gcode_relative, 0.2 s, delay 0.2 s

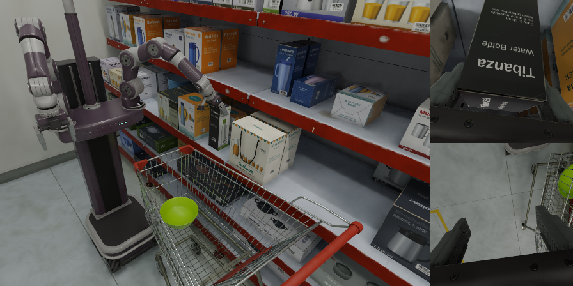R 315 -253 1142, 0 0 -100, 0 100 0, 94. L 397 535 1087, 0 57 -82, -100 0 0, 94. Camera 1342 -390 1696, -61 59 -53, 67 74 4

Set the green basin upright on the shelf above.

T1 G91 G1 X-0.3 Y-0.3 Z0.0
T2 G91 G1 X0.1 Y-15.7 Z22.3
